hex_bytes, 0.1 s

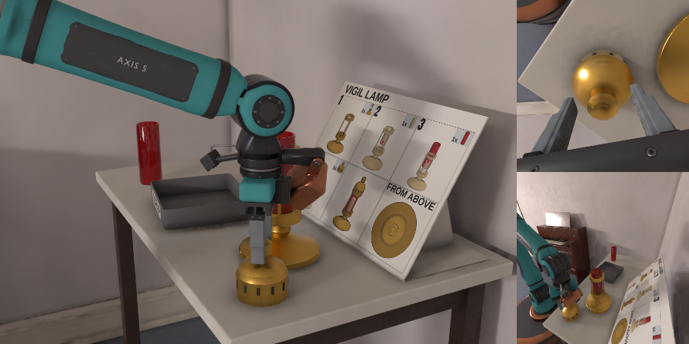R 1 399 882, 0 100 0, 16 0 99, 62. Camera 482, 0 30 95, 100 1 0

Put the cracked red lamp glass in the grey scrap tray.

81580A75D8008008006FE
